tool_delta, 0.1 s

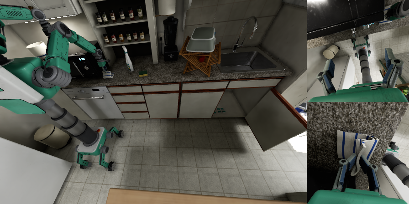R -617 637 1077, 0 100 -5, -7 -5 -100, 6. L -862 292 1013, 0 100 0, 100 0 -8, 116. Base. Camera 1581, -9 75 66, 99 12 0

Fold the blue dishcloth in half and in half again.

R501481509484500500494 L500500500 B500500500
